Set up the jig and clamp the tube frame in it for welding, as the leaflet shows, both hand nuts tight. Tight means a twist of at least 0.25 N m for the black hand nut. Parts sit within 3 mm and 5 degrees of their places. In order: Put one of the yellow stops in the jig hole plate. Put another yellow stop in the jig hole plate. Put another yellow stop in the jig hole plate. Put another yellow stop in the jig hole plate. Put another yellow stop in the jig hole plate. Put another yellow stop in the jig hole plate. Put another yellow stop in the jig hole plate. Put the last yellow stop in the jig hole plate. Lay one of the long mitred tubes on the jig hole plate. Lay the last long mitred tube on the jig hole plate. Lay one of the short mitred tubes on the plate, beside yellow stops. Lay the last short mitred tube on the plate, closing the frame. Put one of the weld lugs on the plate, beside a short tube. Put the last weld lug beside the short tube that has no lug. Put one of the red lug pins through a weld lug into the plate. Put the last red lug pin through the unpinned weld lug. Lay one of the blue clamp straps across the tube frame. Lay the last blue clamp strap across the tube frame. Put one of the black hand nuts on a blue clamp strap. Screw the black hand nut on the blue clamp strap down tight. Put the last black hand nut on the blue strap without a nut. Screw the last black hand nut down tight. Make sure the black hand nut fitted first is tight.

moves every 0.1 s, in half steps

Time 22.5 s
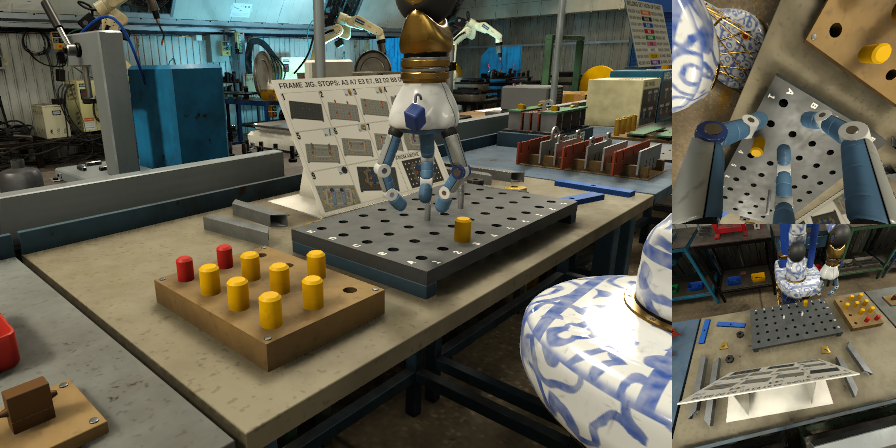C516 R527545419501600500430500572044t500470647i526515646m474515647e586438385

R429502435
R426500432
R428500431
R429500429
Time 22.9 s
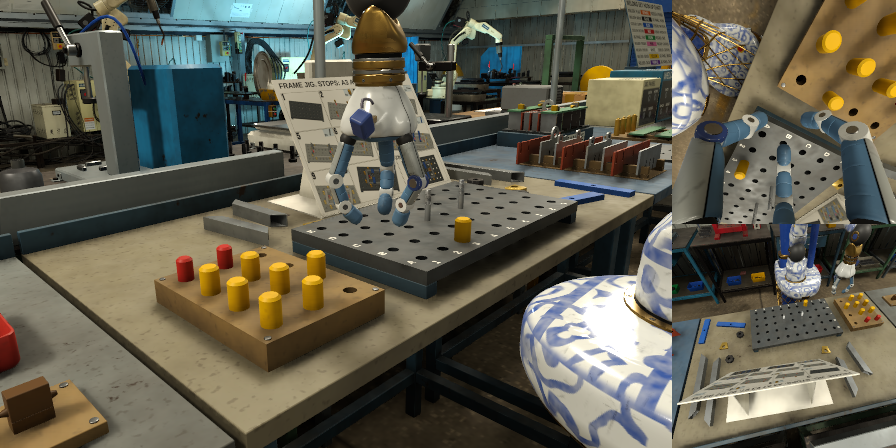C516 R512545405501600500430501572044t500470647i526515646m474515647e579439388

R432500435
R434504442
R440512450
R449524458
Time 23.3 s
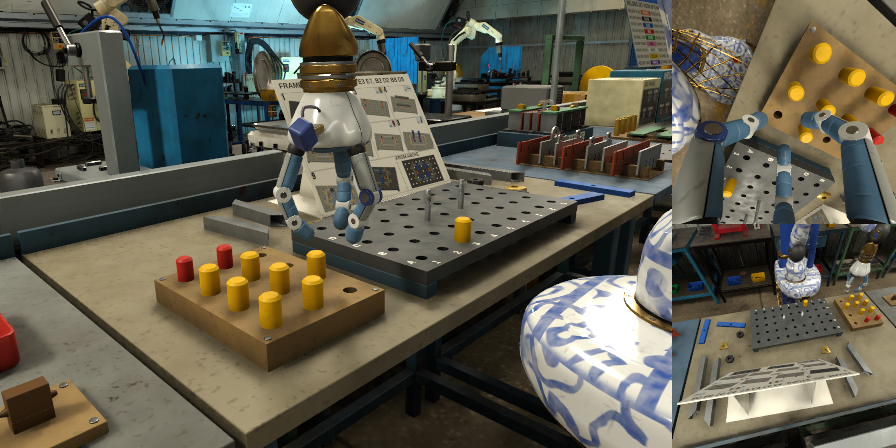C516 R498546393501600500431501572044t500470647i526515646m474515647e568443390

R468540470
R482550484
R493548493
R499544499
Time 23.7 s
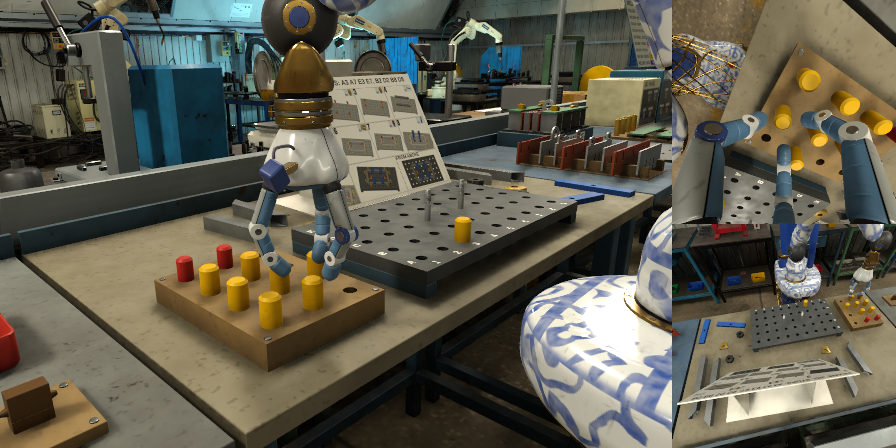C516 R493556389501600500430501572044t500470647i526515646m474515647e560447391

R500536500
R500530500
R500522500
R501516499
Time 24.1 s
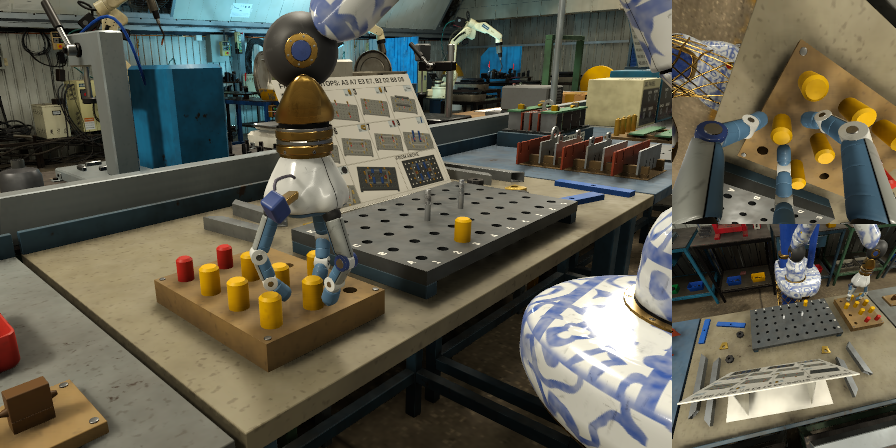C516 R493562388501600500430501572044t500470647i526515646m474515647e557448392

R503508500
hold
hold
R500498500500502500500
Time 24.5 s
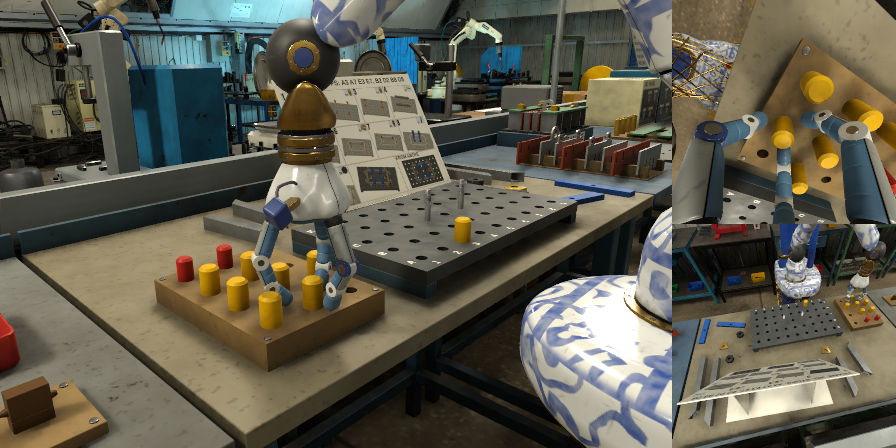C516 R493563388500600500430500572044t500470647i526515646m474515647e557449392

hold
hold
Rt500504500i497498500m503498500
Rt500505500i496497500m504498500
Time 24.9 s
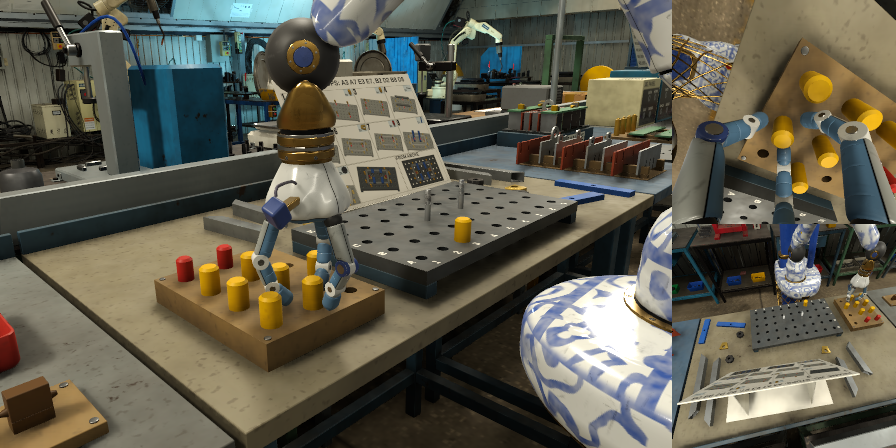C516 R493563388501600500431501572041t500472647i525515646m475514647e557449392

R500500500t500505500m504498500
Rt500505500i496497500m504498500
Rt500505500i496498500m504498500
Rt500505500i496498500m504498500
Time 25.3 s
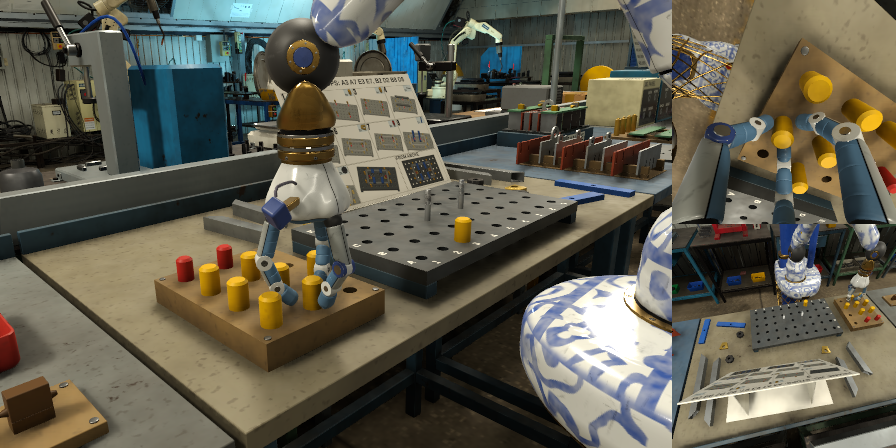C516 R493563388501600500431501572029t500479647i520511647m480512647e557449392

Rt500505500i496498500m504497500
Rt500501500i496498500m504497500
Rt500499500i496498500m504497500
R499500501i496497500m505498500
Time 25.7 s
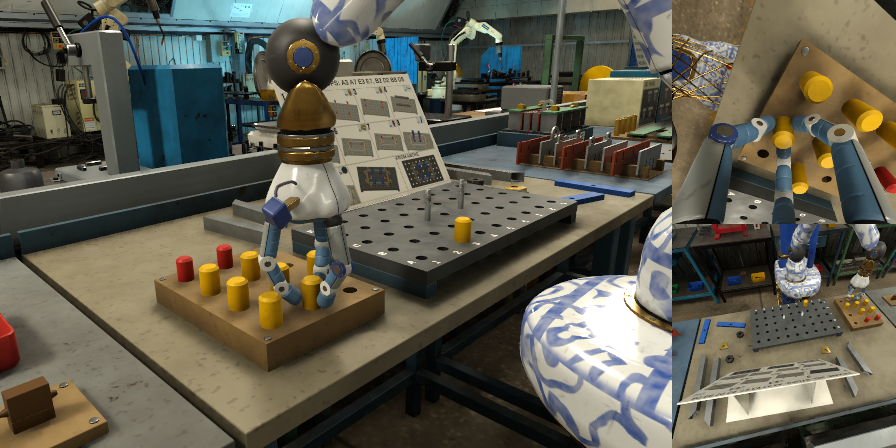C516 R493563388501600500431501572023t500479647i516509647m484509647e557449392

Rt500502499i499499499m502500499
Rt500511496i489494494m511494494
Rt500519491i480489487m520488487
Rt500522488i475486482m525485482
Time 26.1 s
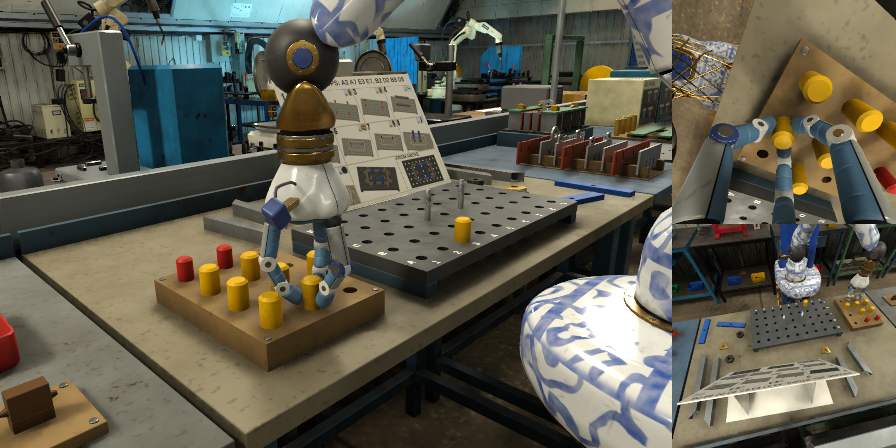C516 R493563388501600500431501572018t500482646i514509646m486508646e556449392

Ri476486483
hold
Ri477485484m524486483
hold
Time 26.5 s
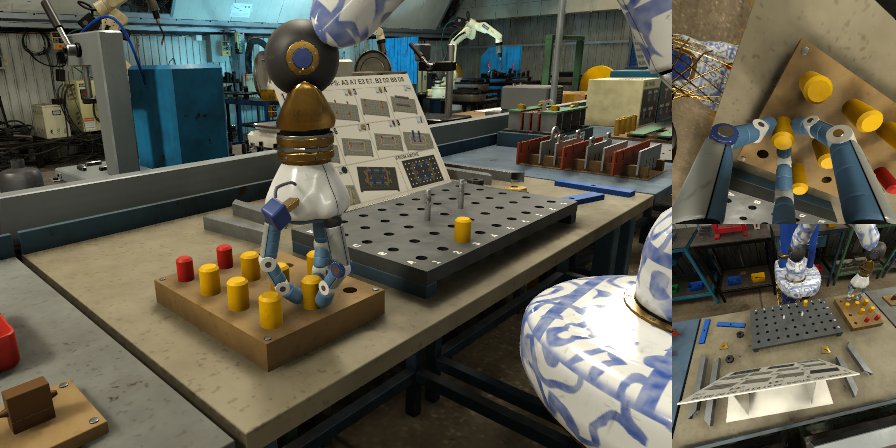C516 R493563388501600500431501572017t500482646i514509645m486508646e556449392

hold
R500490500
R501478499
R501468499
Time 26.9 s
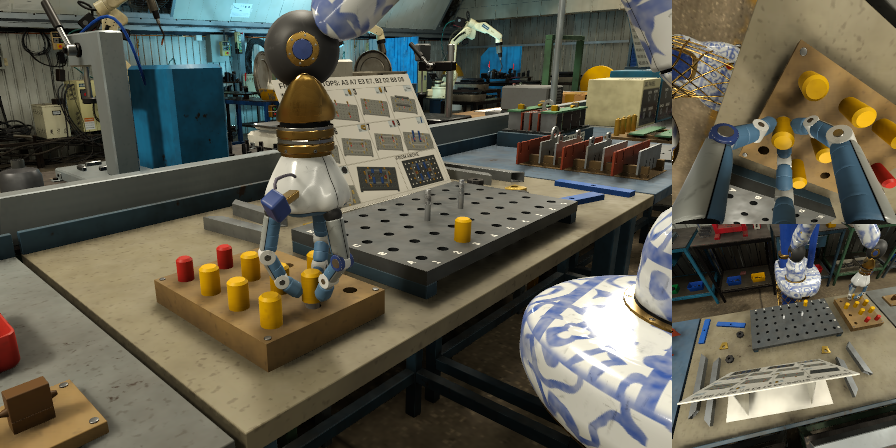C516 R493561388500600500431500572017t500482646i514509645m487508646e557448392

R501460501
R499448501
R503440503
R515440514
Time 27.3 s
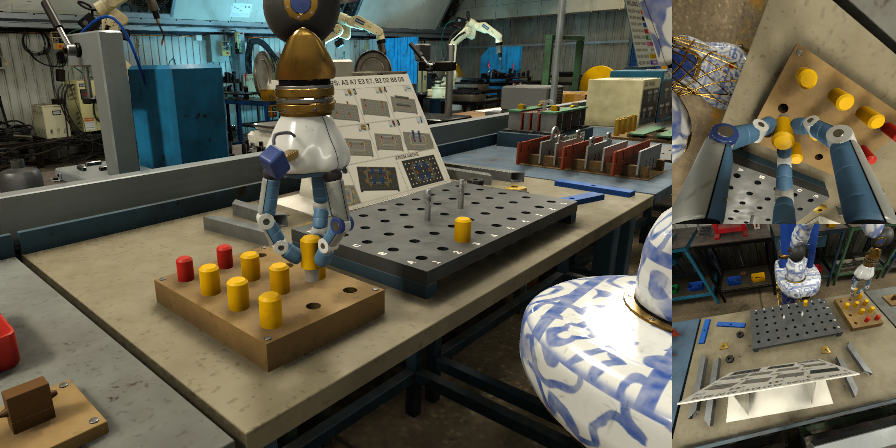C516 R494550389500600500431500572017t500482646i514509645m487508646e562445390

R531448528
R553468549
R571488565
R577498573
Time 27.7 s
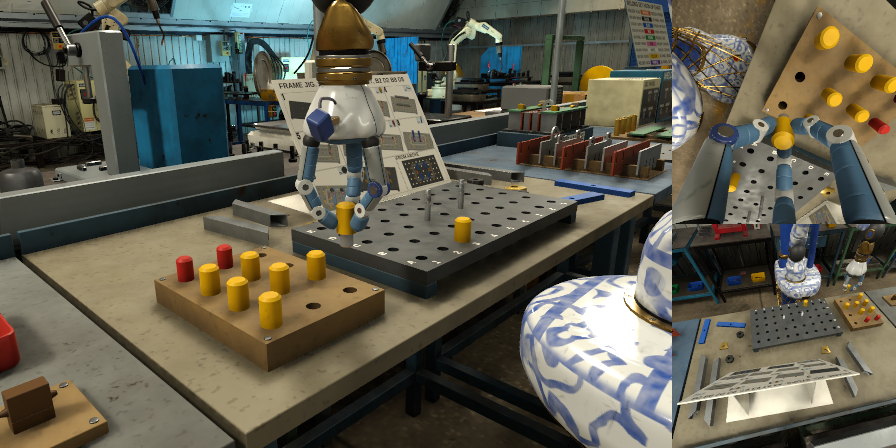C516 R505544400500600500431500572017t500482646i514509645m487508646e573441388

R575500575
R577500576
R578498577
R578496577i478484485m523485484
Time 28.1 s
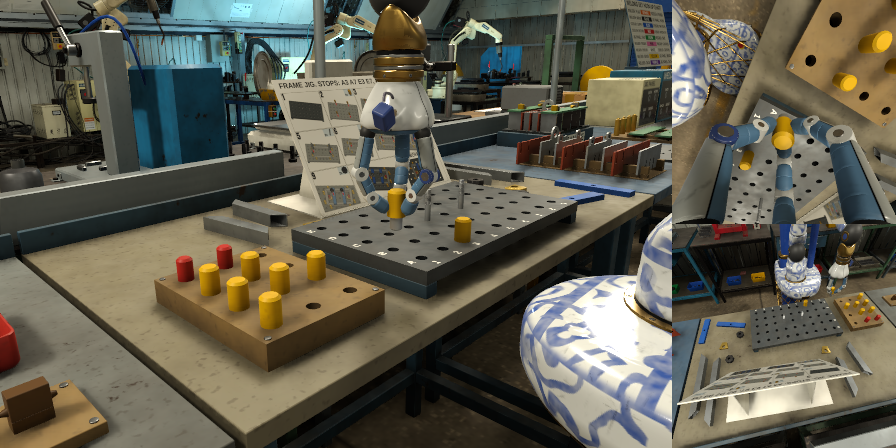C516 R521544415500600499431500572017t500482646i513509645m487508646e583438386

R577498573
R577498573
R578498574
R578500574
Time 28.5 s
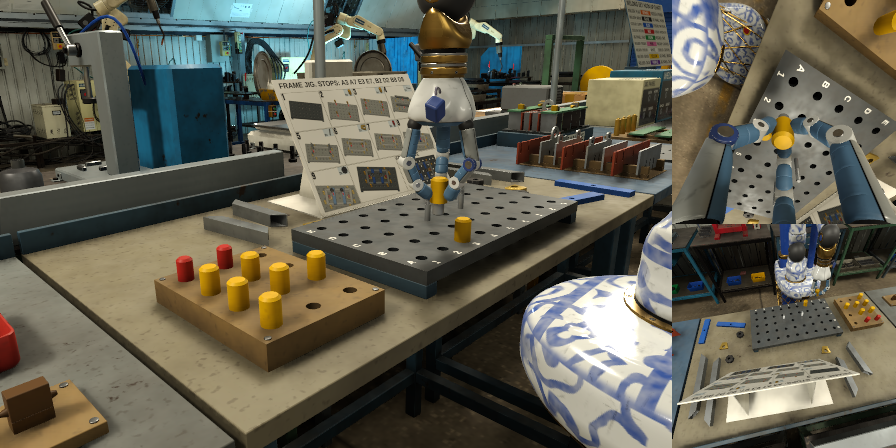C516 R538544431500600499431500572017t500482646i514509645m487508646e589437384

R577502573
R577502573
R577500573
R580498573
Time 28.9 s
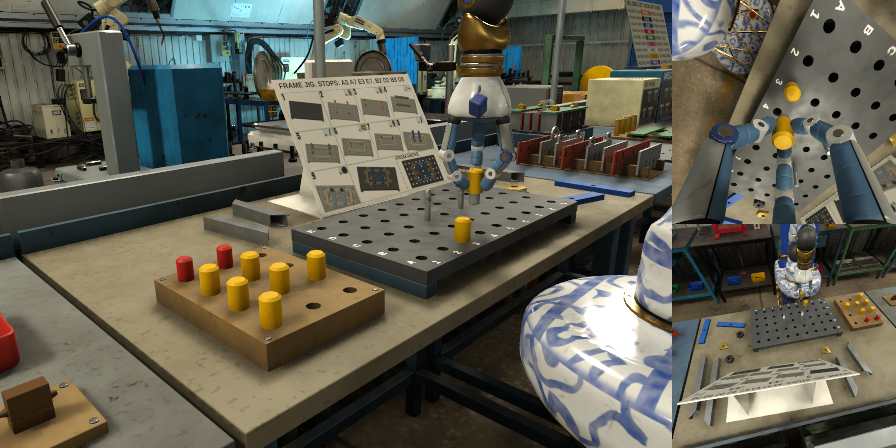C516 R554545445500600499431500572017t500482646i514509645m487508645e591437386

R580498573
R577498573
R571500573
R565500568
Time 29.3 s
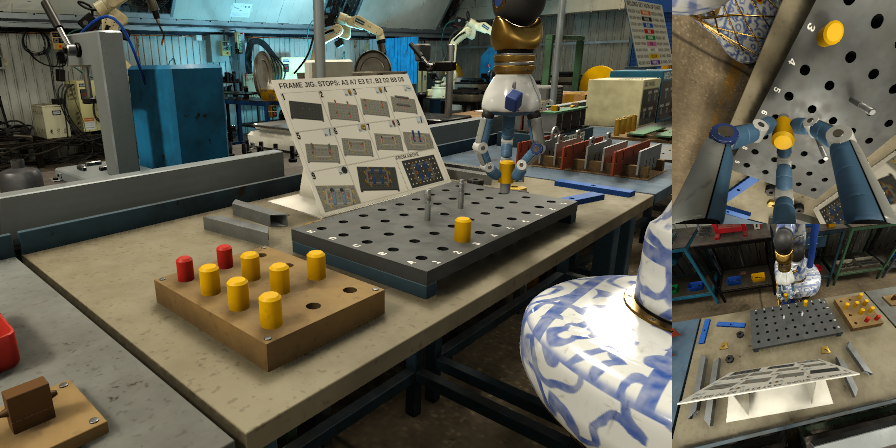C516 R569545460500600499431501572017t500482646i514509645m487508645e591438392

R561500561
R555500553
R549506545
R534520531t500521489i479483485
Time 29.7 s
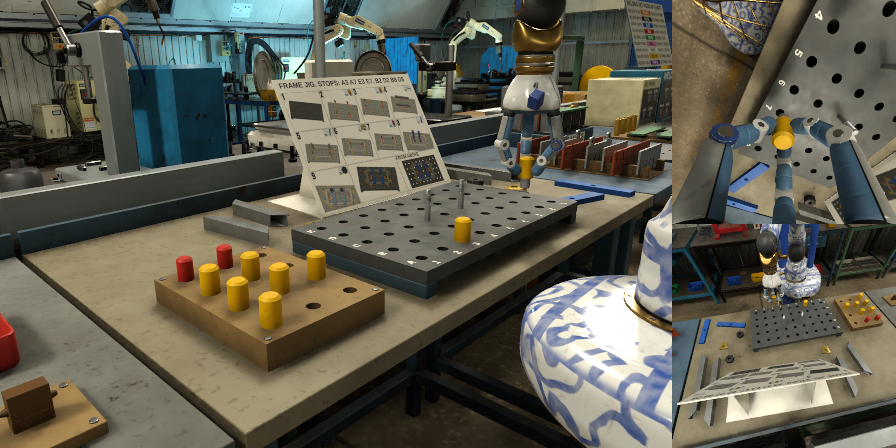C516 R580546470500600499431501572017t500482646i514509645m487508645e591440399

R519534520
R506538508
R503534503
R500524500
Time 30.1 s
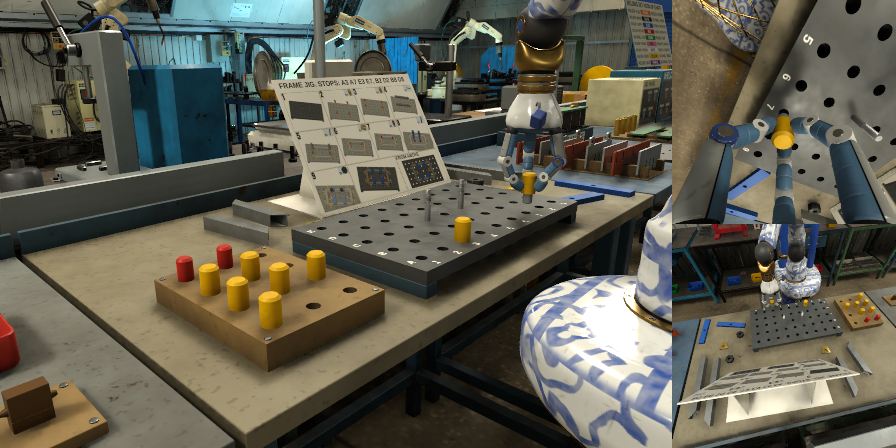C516 R582553472500600500431501572017t500482646i514508645m487508645e590442405

R500518500
hold
R500502500
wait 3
R500500500
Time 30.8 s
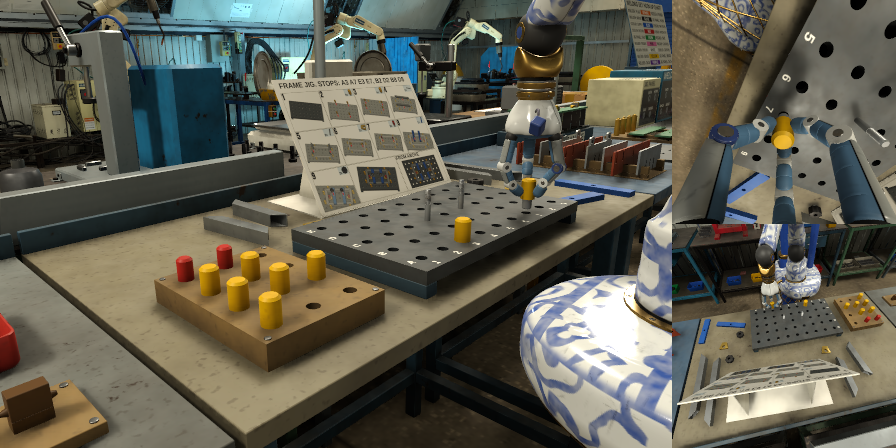C516 R582555472501600500431501572017t500482646i514508645m487508645e589442406

R500502503
R500506503t500522488m521485484
R501508501
R501508501
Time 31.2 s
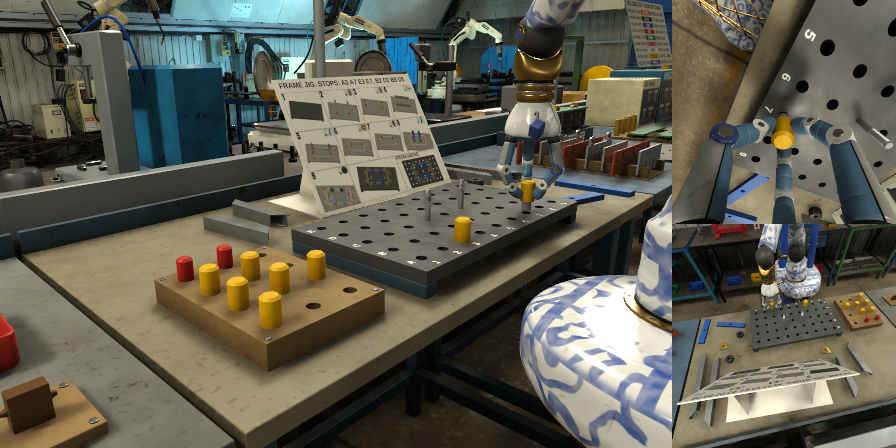C516 R582556473501600500431501572017t500482646i514508645m487508645e589442407

R501508501
R500508500
R501508499
R500506500
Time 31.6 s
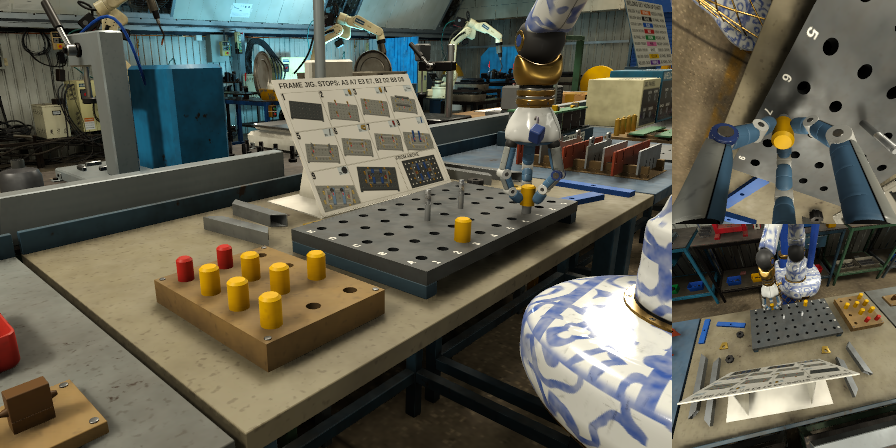C516 R582558473501600500431501572017t500482646i514508645m487508645e589443408

R500508500
R500508500
R500508500
R500508500
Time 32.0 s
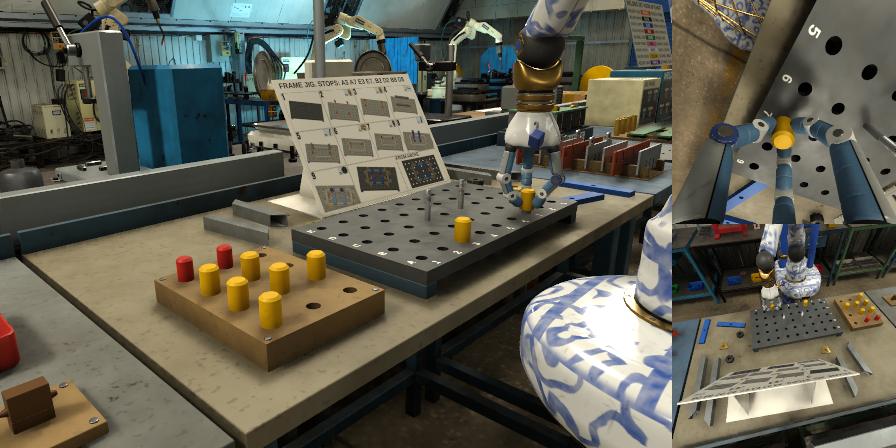C516 R582560473501600500431501572017t500482646i514508645m487508645e589443409

R500508500
R500508500
R500508500
R500506500
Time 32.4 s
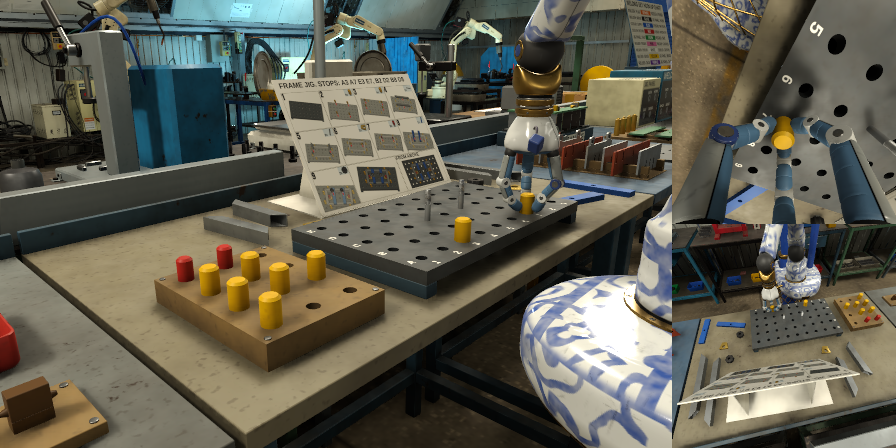C516 R582562473501600500431501572017t500482646i514508645m487508645e588444410

R500508500
R500510500i479482485m521485486
R500498500
hold
hold
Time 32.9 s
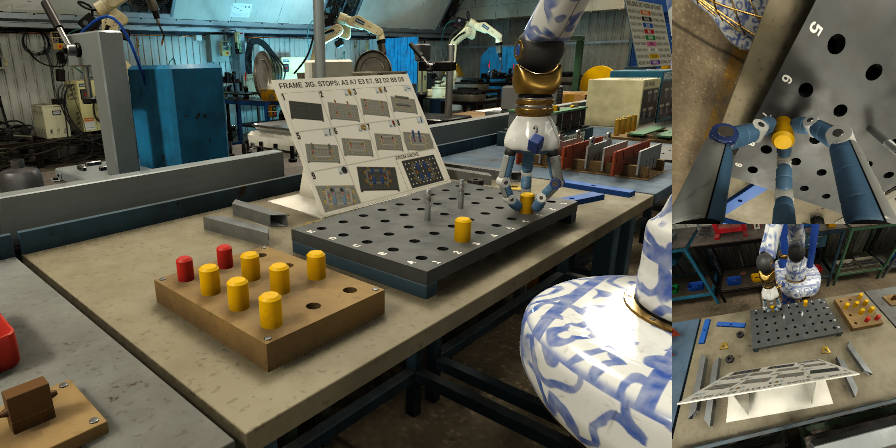C516 R582562473501600500431501572017t500482646i514508646m487508646e588444410

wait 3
Rt500514493i487489492m513490492
Rt500502499i497498499m502498499
Rt500499500i501500500m499500500
Rt500499500i501501500m499501500
R501502499t500499500i502501500m499501500
Rt500498500m498501500
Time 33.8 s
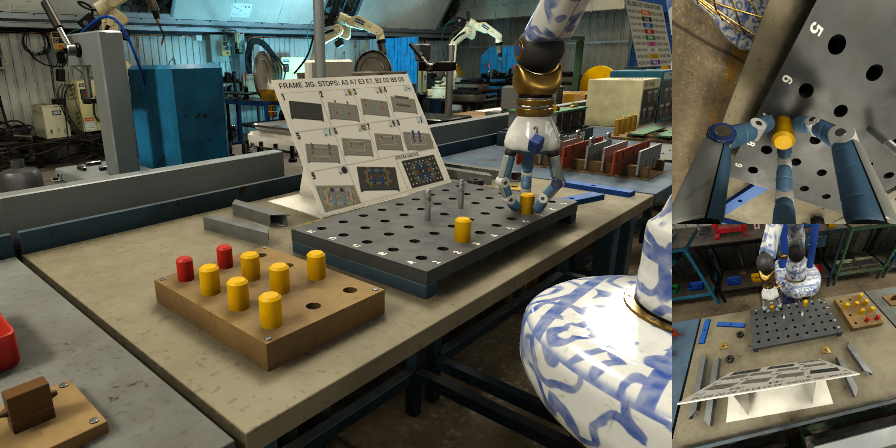C516 R582562473501600500431501572023t500479646i516510646m485509646e588444410

Rt500493500i507503500m492504500
Rt500491500i510505500m488506500
Ri508504500m491505500
hold
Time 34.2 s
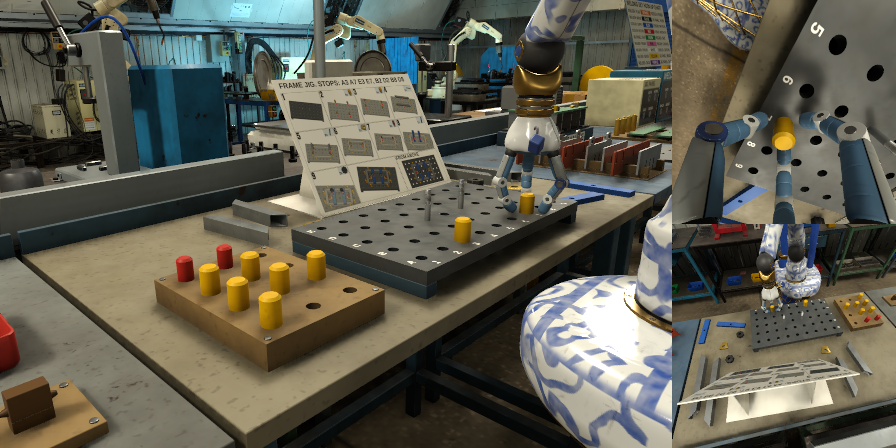C516 R582562473501600500431501572043t500470647i525514646m475515646e588444410

hold
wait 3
R500496500
R499484499
R499470499
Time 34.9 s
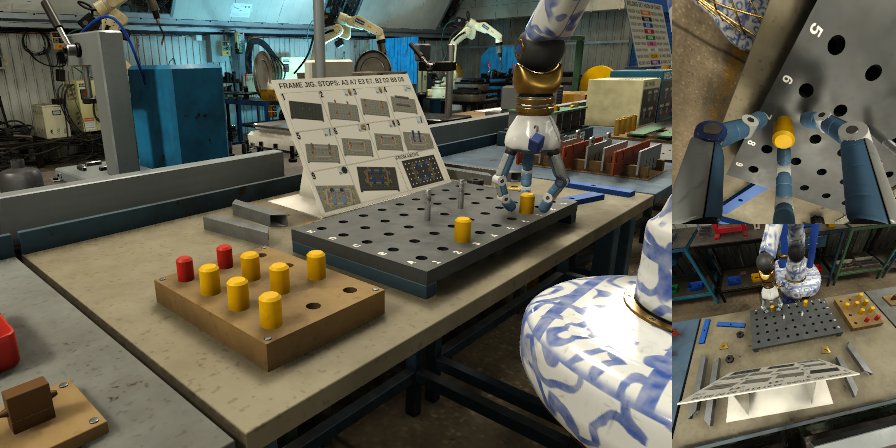C516 R582560473500600500431500572044t500470647i526515646m474515646e588443409

R500454500
R497444497
R485438484
R467446467
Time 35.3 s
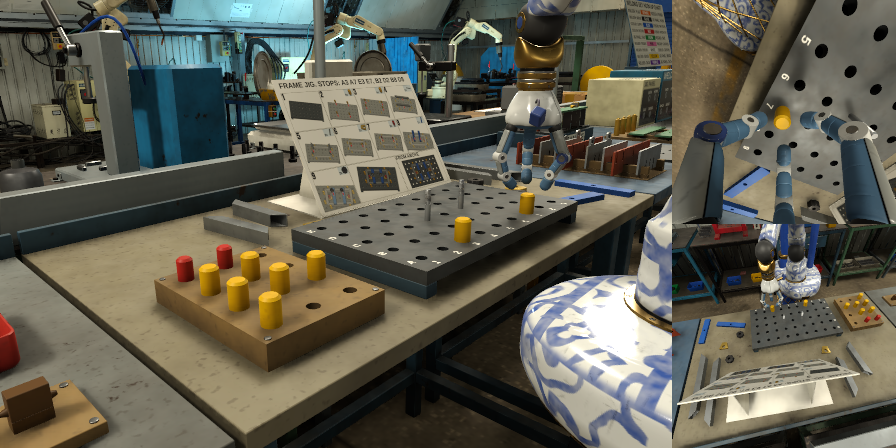C516 R581550471500600500431500572044t500470647i526515646m474515646e590441402

R445466447
R431488434
R425498428
R425502428
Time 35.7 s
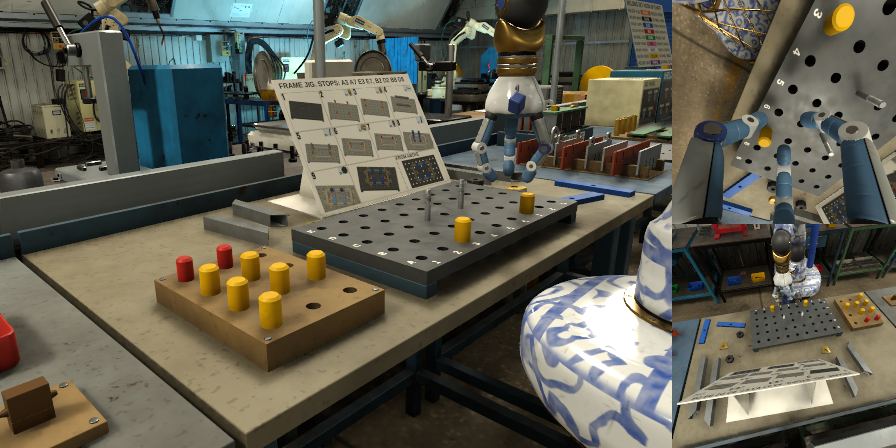C516 R568545459501600500431500572044t500470647i526515646m474515646e591438392

R425502428
R423500427
R422498426
R419496426
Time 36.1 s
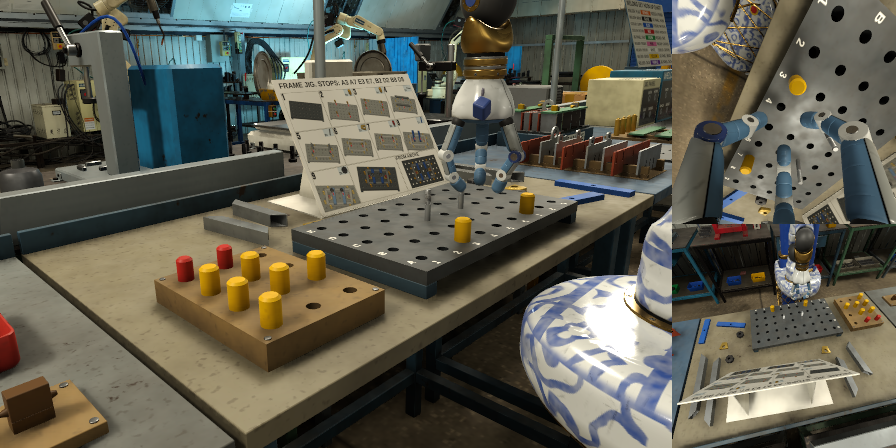C516 R552545444501600500431500572044t500470647i526515646m474515646e591438387

R422498426
R423500424
R423500424
R420500424
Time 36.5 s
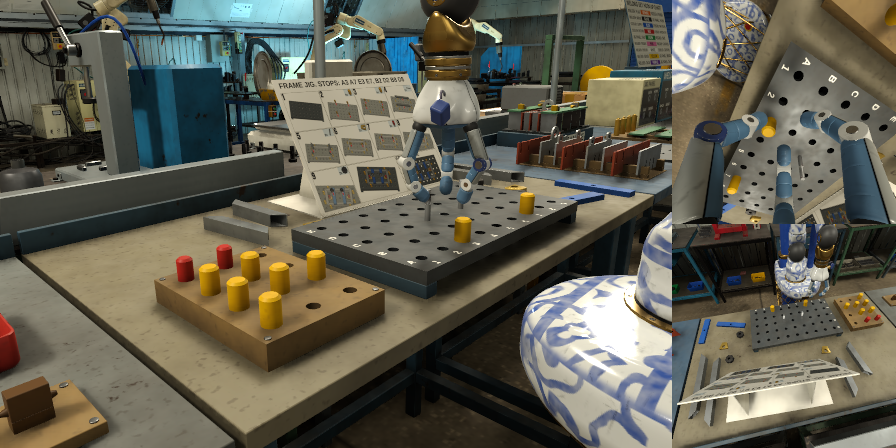C516 R536545428501600500431500572044t500470647i526515646m474515646e589438385

R420500424
R419500426
R420498427
R420498427
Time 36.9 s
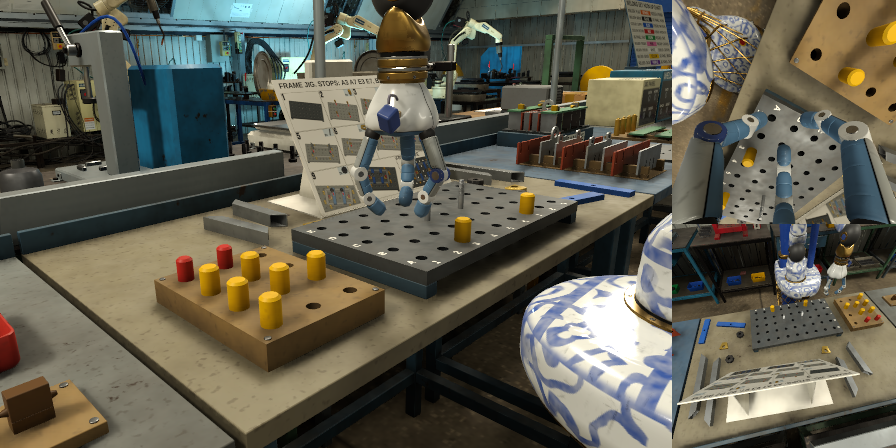C516 R519545413501600500431501572044t500470647i526515646m474515646e583439386

R422500426
R423502424
R423502424
R425502425
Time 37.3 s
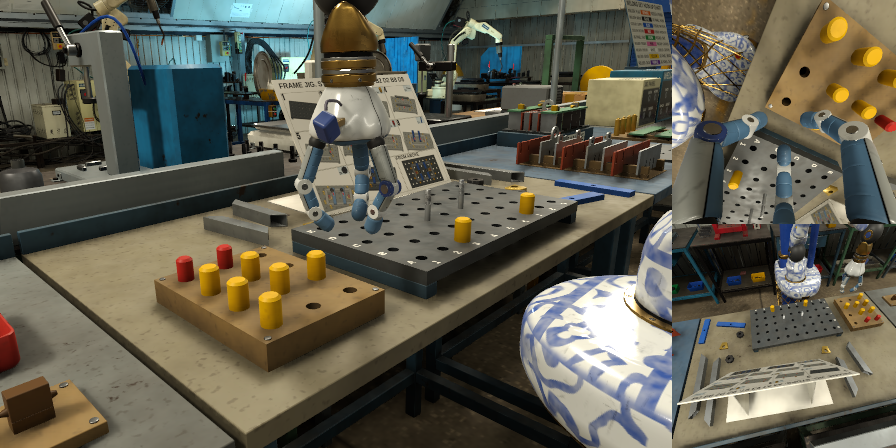C516 R503545397501600500431501572044t500470647i526515646m474515646e572441388

R426502427
R429504432
R434508439
R445518450
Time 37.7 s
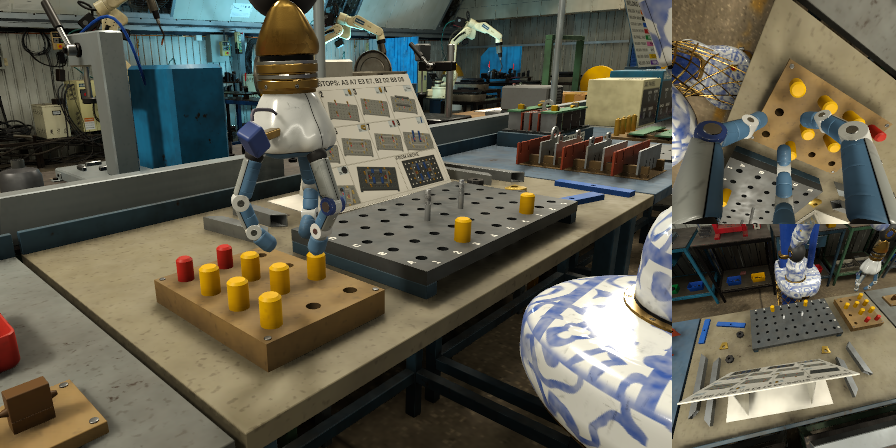C516 R488546383501600500431501572044t500470647i526515646m474515646e560446388

R463534463
R481548480
R491552492
R496548499
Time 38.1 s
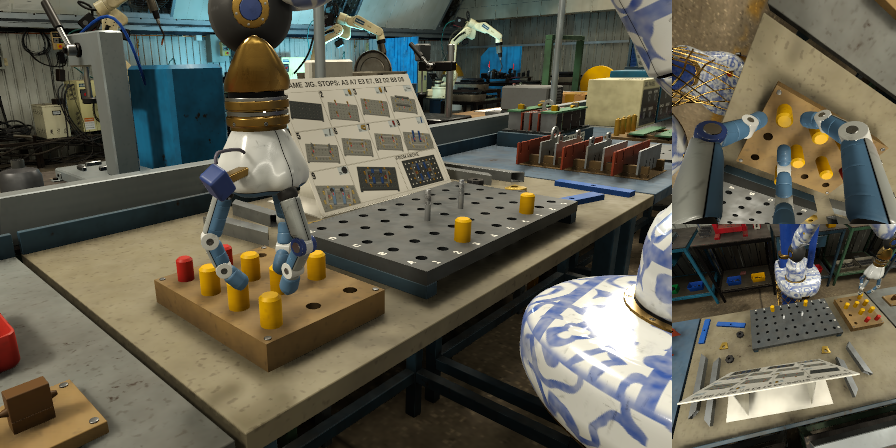C516 R483555378501600500431501572044t500470647i526515646m474515646e552451388

R500540503
R502532504
R501524501
R501516501
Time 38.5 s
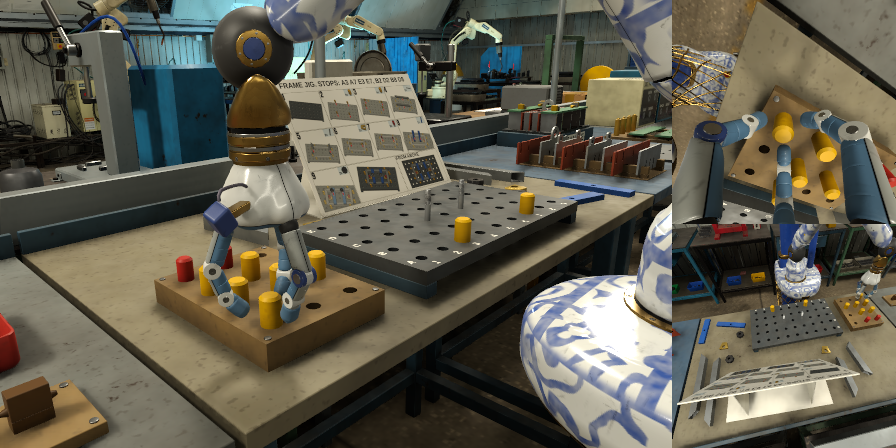C516 R483562378501600500431501572044t500470647i526515646m474515646e549453388

R501508501
hold
hold
Rt500501500i499500500m501500500
Rt500505500i496498500m504498500
